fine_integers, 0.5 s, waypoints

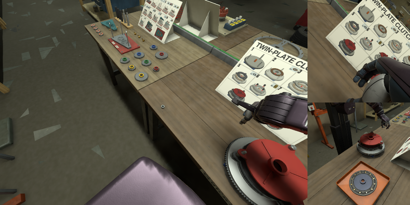R 506 2 1009, -1 0 -100, 100 5 -1, 29, tips 12 18 105, 20 60 105, 5 60 106, -8 34 55, -18 33 50. Base. Head 50 55. Camera 98 54 1431, 37 44 -82, 77 -64 0
50593,250,100864,-21551,-22742,86,2939,1226,1807,10488,1988,5999,10493,502,6012,10552,-843,3410,5542,-1782,3276,5020,0,0,0,8721,9585

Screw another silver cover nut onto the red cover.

46734,10243,99591,-13412,-28261,38,2952,1235,1745,10437,1991,6034,10497,499,6005,10555,-846,3424,5545,-1763,3275,5023,-2,-7,-1,8717,9584
